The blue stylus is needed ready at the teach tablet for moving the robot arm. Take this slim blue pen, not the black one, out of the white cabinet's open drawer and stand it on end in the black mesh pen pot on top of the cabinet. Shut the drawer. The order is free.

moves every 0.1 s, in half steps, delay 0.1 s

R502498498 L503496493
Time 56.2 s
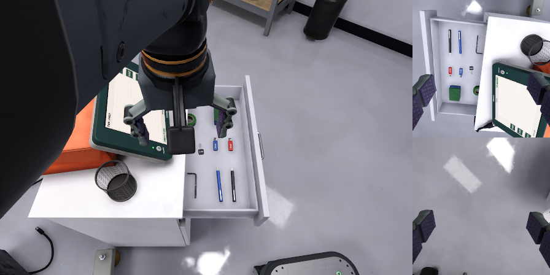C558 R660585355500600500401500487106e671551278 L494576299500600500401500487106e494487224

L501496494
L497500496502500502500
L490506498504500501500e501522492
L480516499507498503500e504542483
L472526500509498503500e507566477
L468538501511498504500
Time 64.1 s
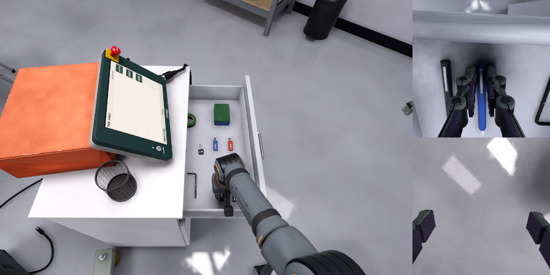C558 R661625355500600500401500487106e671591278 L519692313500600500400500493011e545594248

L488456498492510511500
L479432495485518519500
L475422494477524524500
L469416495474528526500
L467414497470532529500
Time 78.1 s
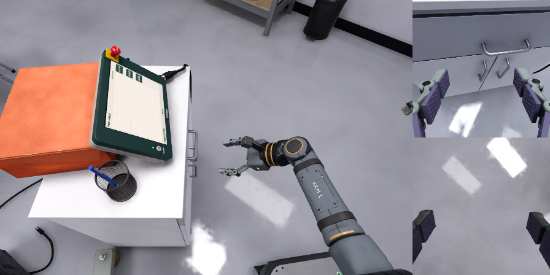C558 R661625355500600500401500487106e671591278 L520660334426562525519484597080e571599242

hold
hold
hold
hold
hold
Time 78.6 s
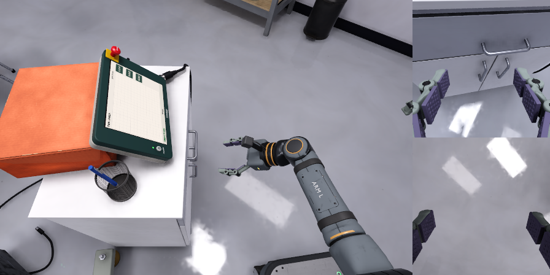C558 R661625355500600500401500487106e671591278 L520660334426562525519484597080e571599242

hold
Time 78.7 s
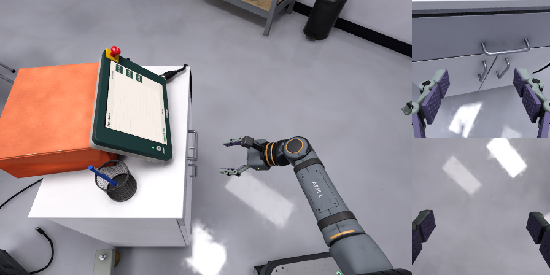C558 R661625355500600500401500487106e671591278 L520660334426562525519484597080e571599242

hold
hold
hold
hold
hold
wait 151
done
